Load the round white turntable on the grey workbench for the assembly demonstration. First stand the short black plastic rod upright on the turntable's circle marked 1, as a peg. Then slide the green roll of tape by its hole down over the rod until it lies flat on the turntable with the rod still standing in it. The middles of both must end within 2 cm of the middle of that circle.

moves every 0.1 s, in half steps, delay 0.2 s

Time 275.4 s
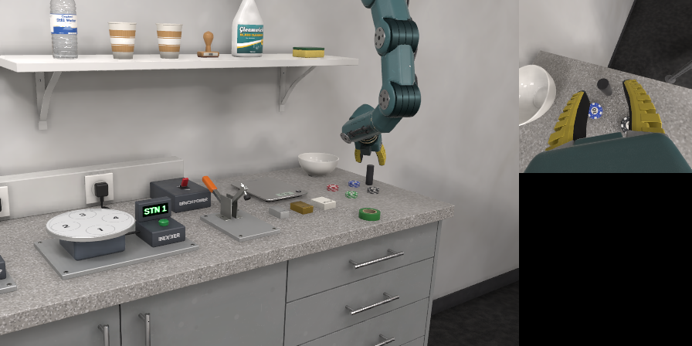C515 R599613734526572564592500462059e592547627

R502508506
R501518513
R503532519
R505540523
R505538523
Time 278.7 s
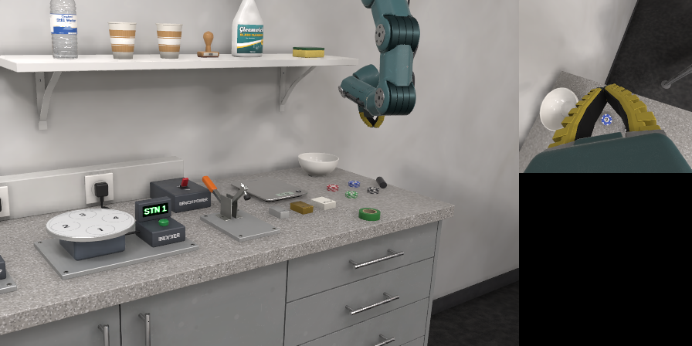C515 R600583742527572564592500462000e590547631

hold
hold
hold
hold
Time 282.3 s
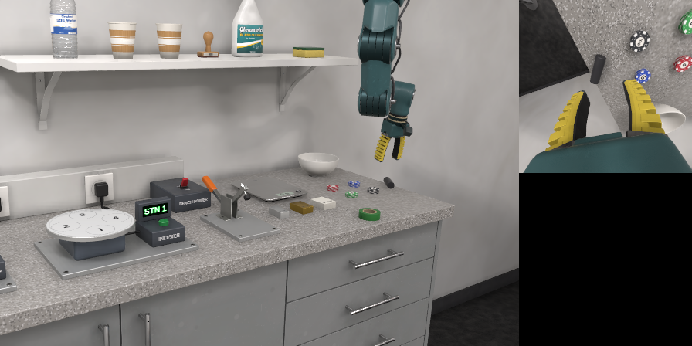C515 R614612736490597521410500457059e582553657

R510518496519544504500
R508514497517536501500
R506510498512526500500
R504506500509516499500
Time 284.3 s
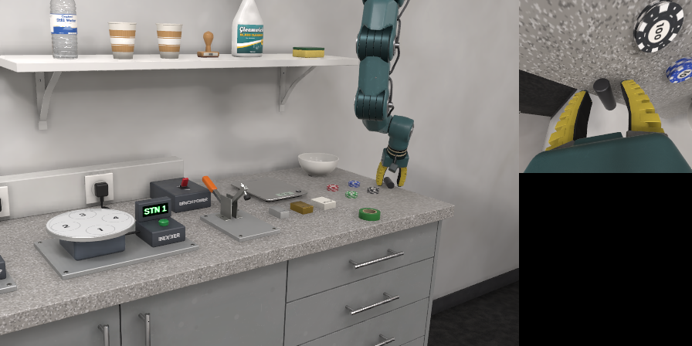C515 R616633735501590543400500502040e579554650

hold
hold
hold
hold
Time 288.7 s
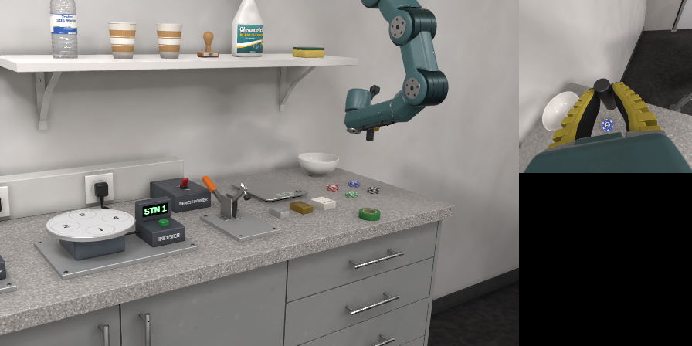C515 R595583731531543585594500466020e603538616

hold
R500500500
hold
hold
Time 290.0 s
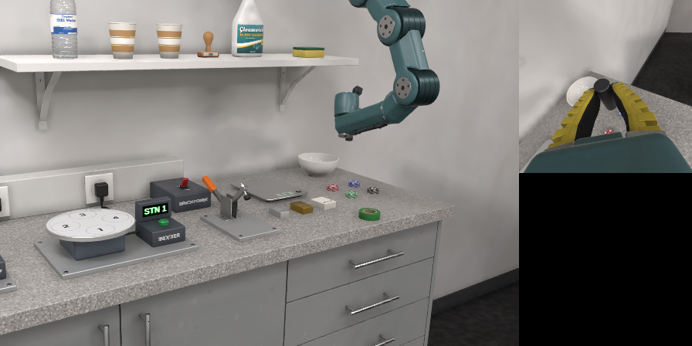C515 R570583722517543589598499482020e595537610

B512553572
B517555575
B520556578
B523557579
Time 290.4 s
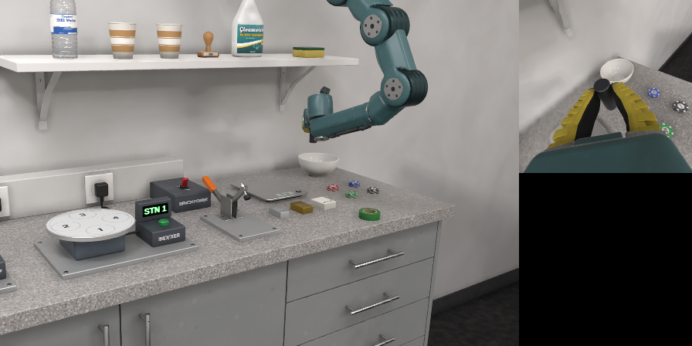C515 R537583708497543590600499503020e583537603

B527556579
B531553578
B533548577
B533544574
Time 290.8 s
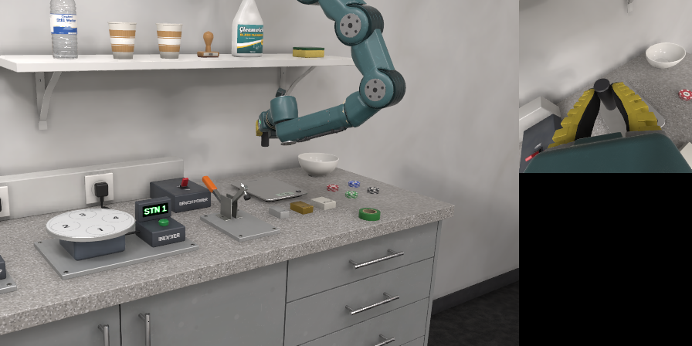C515 R493583683473543586595499530020e568537596

B533540569
B533535564
B531529558
B528524551
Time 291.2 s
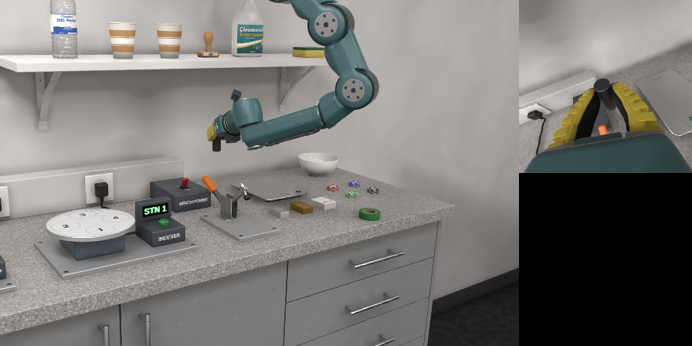C515 R464583663457542580588499548020e553538592

B524519543
B520514535
B515510527
B510507518
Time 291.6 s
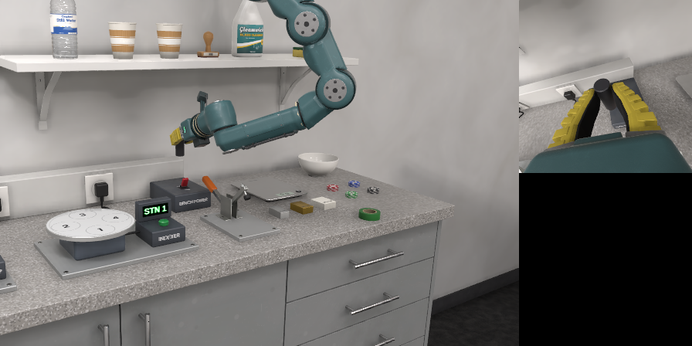C515 R443583647445542572580499561020e543538591

B504503508
hold
hold
hold
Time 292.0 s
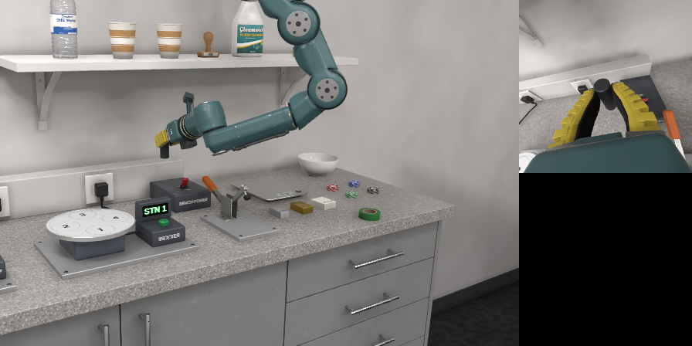C515 R438583642442543570577499564020e541537590

hold
R489502490500494500500
R476506477500488500500
R458510460500478500500
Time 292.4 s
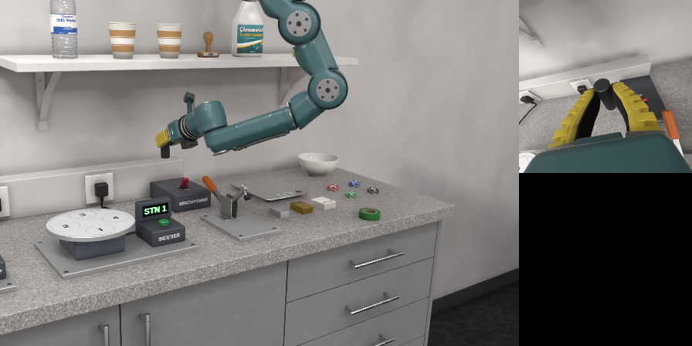C515 R437583641441543569575499566020e541538591

R445512443500470500500
R441514429500466500500
R443516420498464501500
R448516414497462499500
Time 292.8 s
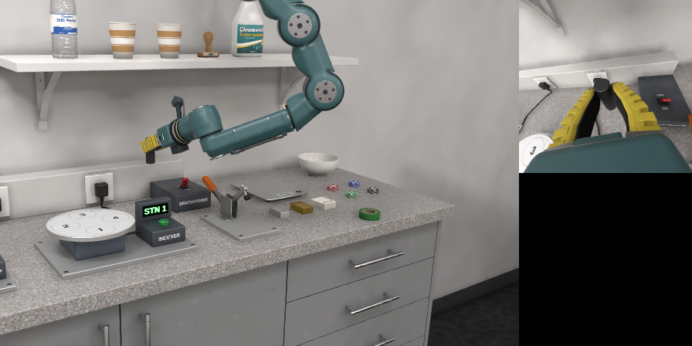C515 R425586627427542553558499581020e538540599

R453516411499462498500
R457516406500462500500
R464518402498462501500
R472518399497462499500
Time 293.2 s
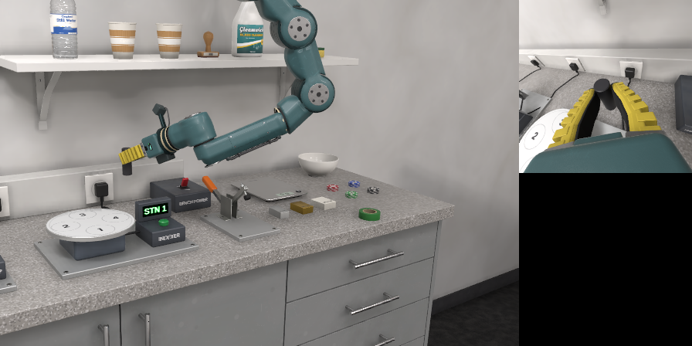C515 R415590610416542534537499593020e532543607

R480518397499462498500
R486518395500464500500
R492520394499464498500
R499518394499464498500
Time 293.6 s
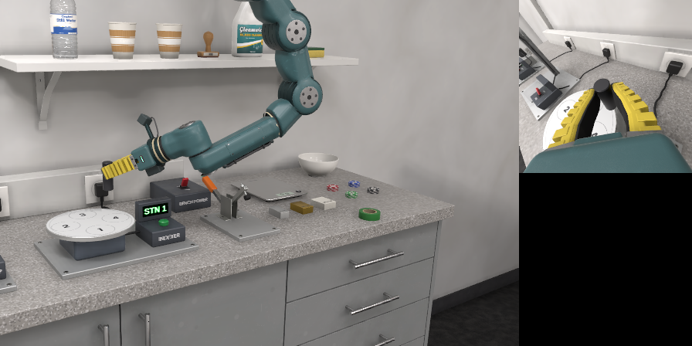C515 R410594584409542507507499600020e524545614

R506518397497464499500
R511518408497468499500
R511516424500474500500
R512510448500482500500
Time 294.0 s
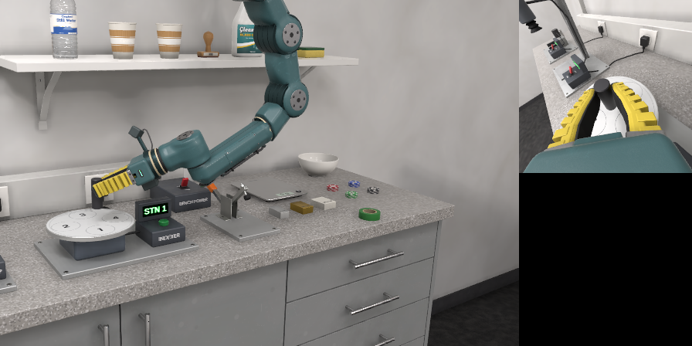C515 R412598563411542485483500599020e517548616

R509506469499488498500
hold
R501500497
R500500500
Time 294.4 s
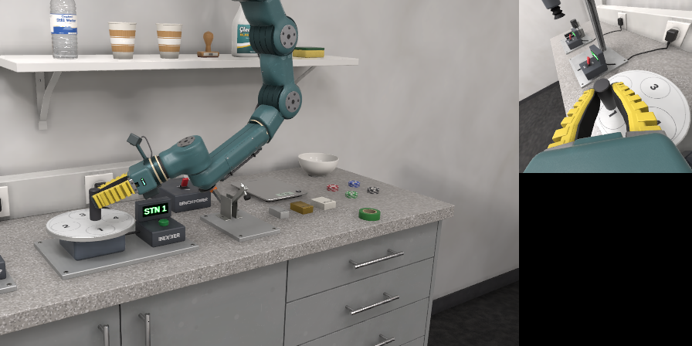C515 R413599557412542478476500597020e514549616

hold
R500502500
R508512502
R515522505
R512526504
R506524501
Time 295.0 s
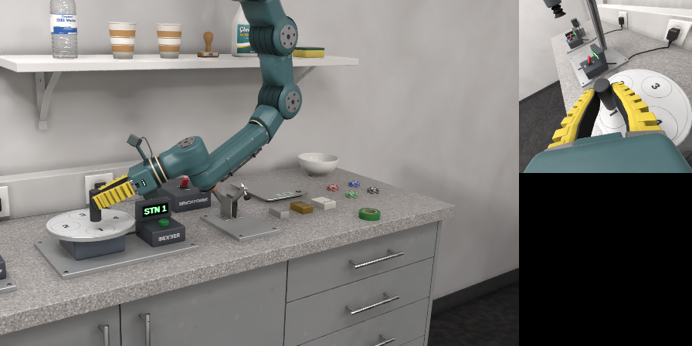C515 R415602558412542478476500597020e515549617

R502516499
R502508499500500500540
R500504500500500500540
R501504502500500500540
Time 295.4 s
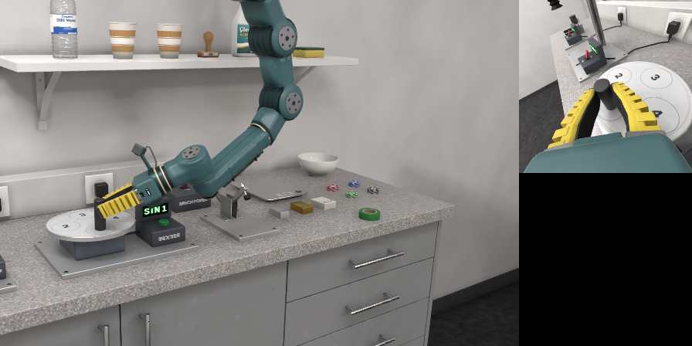C515 R416605558412542478476500597020e515549615

R501502502500500500533
hold
hold
hold
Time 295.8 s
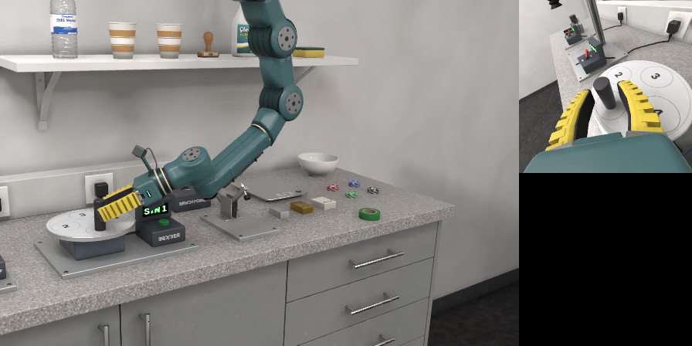C515 R416606558412542478476500597059e515549615

hold
hold
R508486502
R519470507500500500533
R529456520502504499500
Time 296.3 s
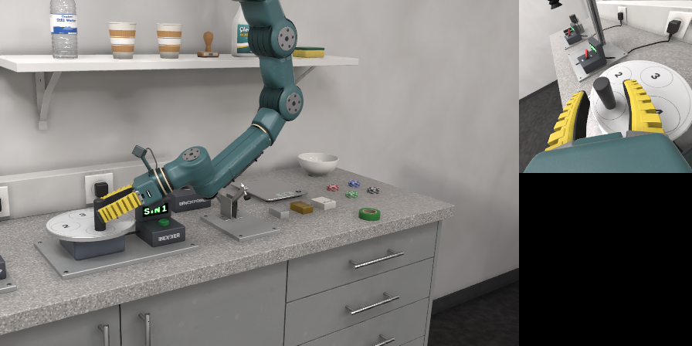C515 R416604558412542478476500597059e515549616

R528448537502512499500
R507464564501524497500
R483486586501534494500
R477496595501538494500
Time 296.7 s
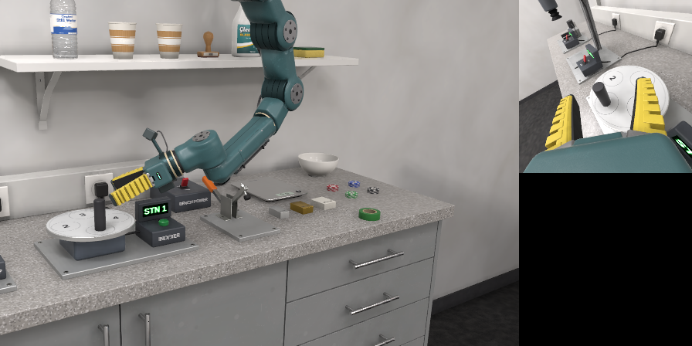C515 R420595569411545489488500599092e517544626

R484500598500538496500
R489502599500538496500
R496500599500540496500
R504500599500540496500
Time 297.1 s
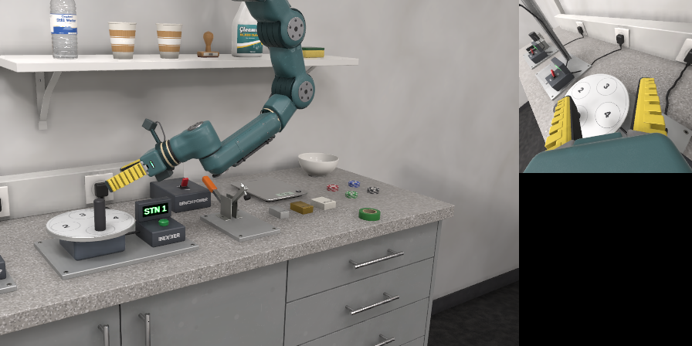C515 R417595591414549514516500599092e524543621

R510502598500540496500
R516500596500540496500
R522500595500540496500
R530500592500540496500
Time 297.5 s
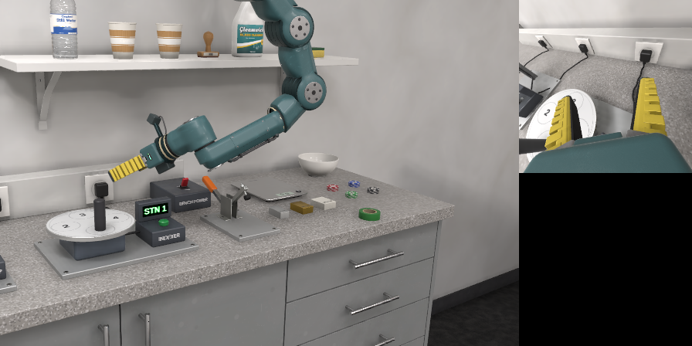C515 R420595612423552537544500590092e530542613

R536500591498538497500
R541500588497538495500
R548500583497540495500
R553500580498540497500
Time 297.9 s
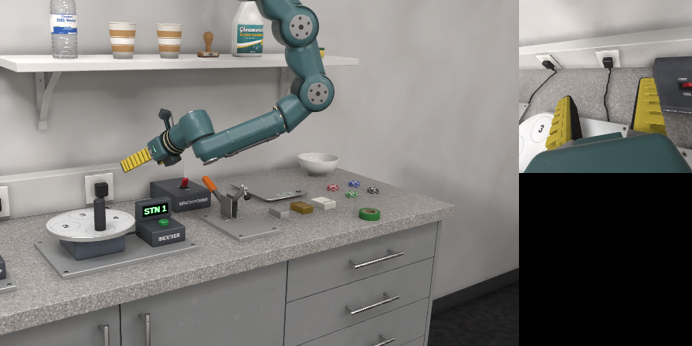C515 R428595631439556555567500574092e534541603

R556502578498540497500
R559502574498540497500
R564500571496540498500
R569502568496540498500
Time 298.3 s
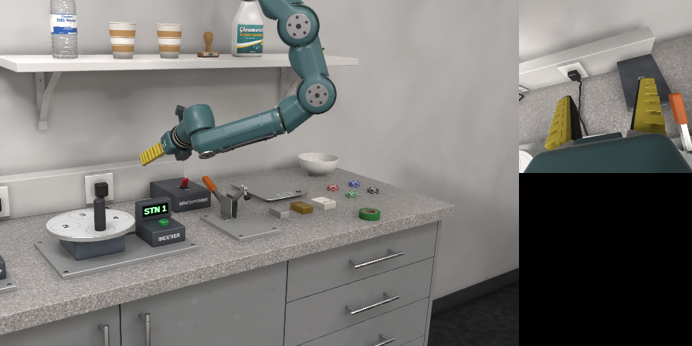C515 R439596645456559567583500555092e534541592

R572502566498540497500
R576504563499540498500
R580504559497540499500
R584504554497540499500
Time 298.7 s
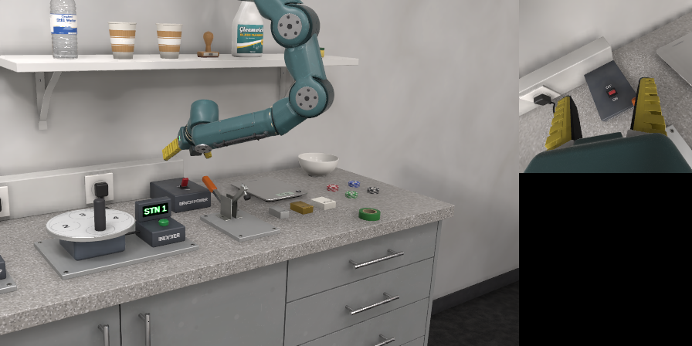C515 R455596660477562575596500529092e529542580

R587504552497540499500
R592504548496540498500
R596504543498540497500
R599506537499540498500
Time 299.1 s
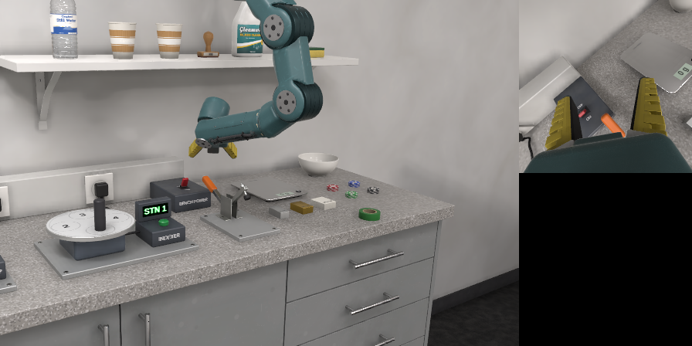C515 R474597671499565576600501500092e519544571

R602508530497540499500
R606506525497540499500
R610506521497540499500
R613508511499540498500
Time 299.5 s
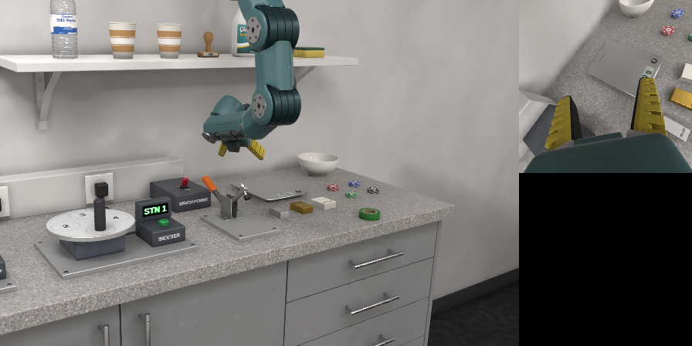C515 R496599678520567571596501472092e507546568

R614510504500540500500
R613514495498538501500
R612514491499538498500
R610516480499538498500
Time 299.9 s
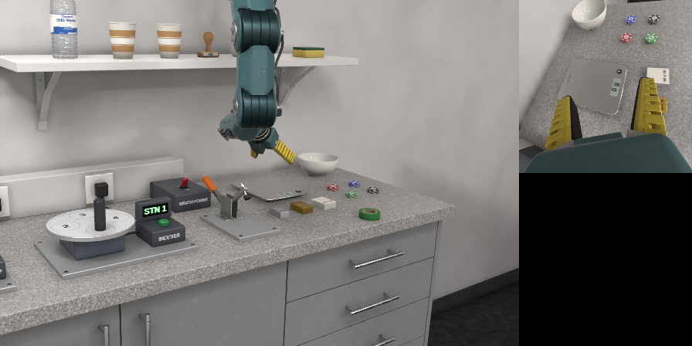C515 R520601679538569562585501447092e496548570

R609518474499538498500
R608520465499536498500
R605522460499536498500
R601526453497534499500
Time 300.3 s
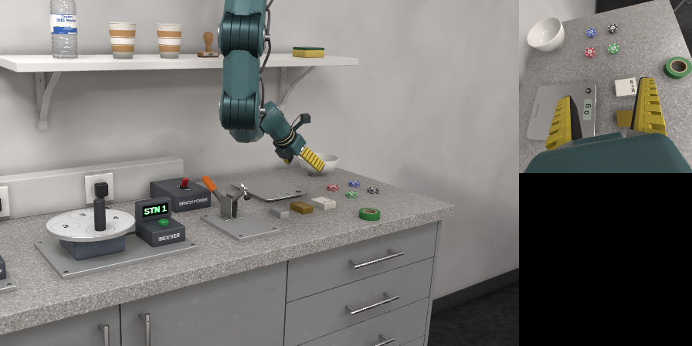C515 R544605673553569549567501426092e489550576

R596528449500534500500
R591534442499534498500
R588536440499532498500
R575534443501528497500
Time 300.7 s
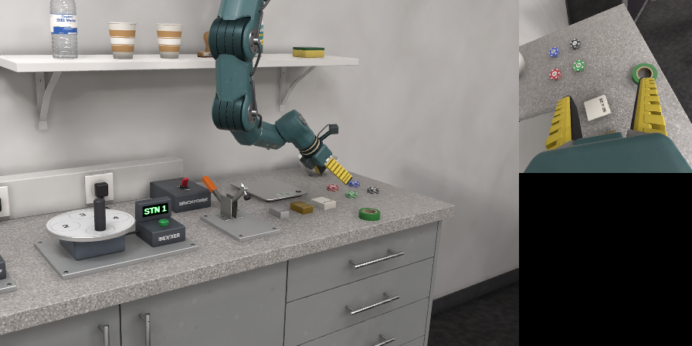C515 R567613660564570532545500411092e487552584

R561530447501524497500
R542522462499516498500
R526512477499510498500
R511506488
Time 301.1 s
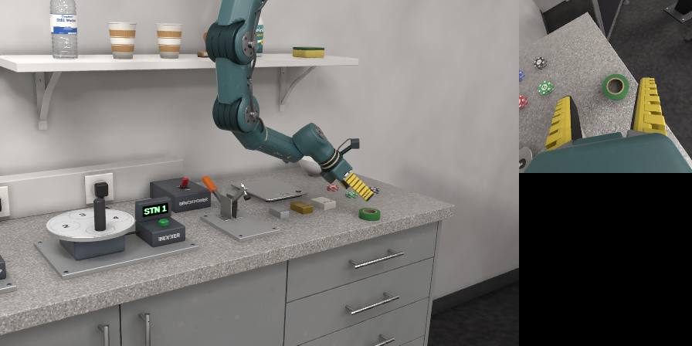C515 R578619651568570523532501405092e488553590

hold
hold
hold
R509514504
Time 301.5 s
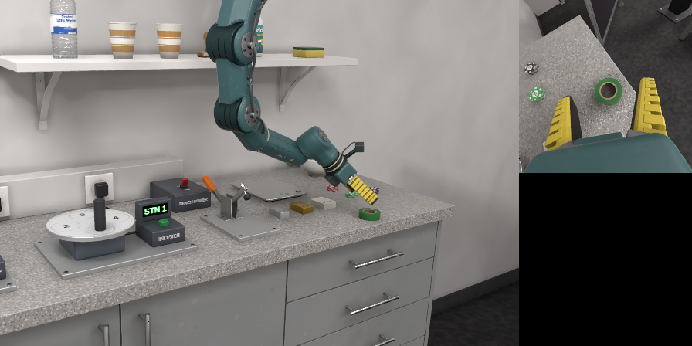C515 R579619650569569522530500405092e488554590

R519528507
R524540508500502500500
R523548507
R518540505
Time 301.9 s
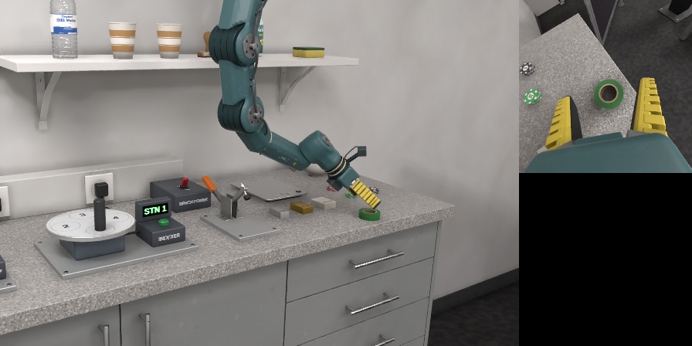C515 R583626651569569521529500404092e492554595

R508528502500500500460
R503516501500500500460
R500508500500500500460
R500502500500498500460
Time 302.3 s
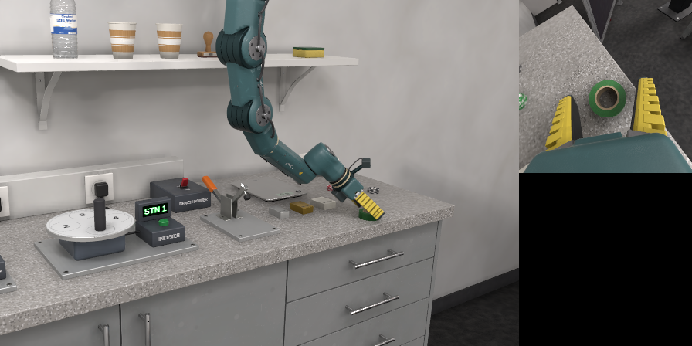C515 R585632652569569521529500404079e496555599

R499502498500500500460
R500500500500500500490
R500500500500500500490
R500500500500500500490
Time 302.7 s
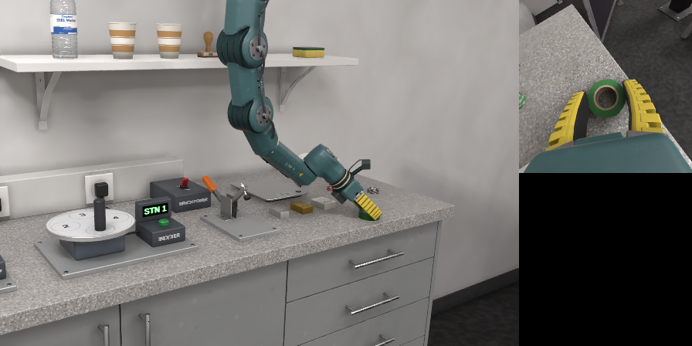C515 R585632652569569521529500404057e496555599

hold
hold
R500488500
R500472500
R500456500
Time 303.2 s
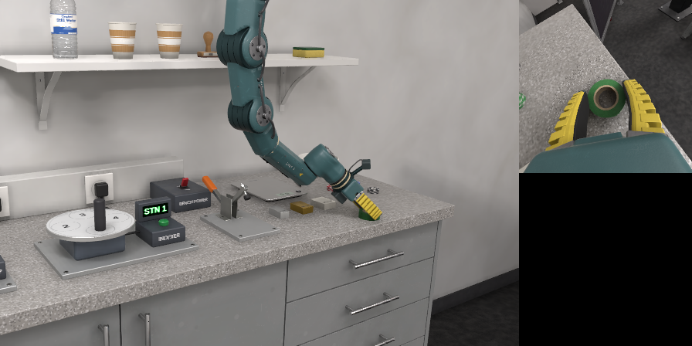C515 R585630652569569521529500404057e496555599

R500446500
R500456500
R500474500
R501488502
